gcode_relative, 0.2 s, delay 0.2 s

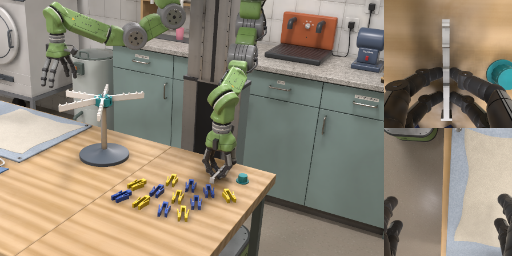R 345 -473 167, 0 0 -100, 100 7 0, 126, tips 18 -74 147, 18 74 147, -18 74 147, -18 -74 147. L 453 285 19, -6 0 -100, 0 100 0, 5, tips 18 8 147, 18 -13 147, -18 -12 146, -18 9 146. Base. Camera 1740 827 741, -83 -42 -38, -47 88 5

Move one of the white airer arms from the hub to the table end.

T2 G91 G1 X0.4 Y-1.7 Z18.2 A0.0 B0.1 C-0.2 S18.9
T2 M100 (thumb) 0.0 7.9 0.1
T2 M100 (index) 0.0 -5.7 0.1
T2 M100 (middle) 0.0 -6.1 0.0
T2 M100 (ring) 0.0 6.2 0.0
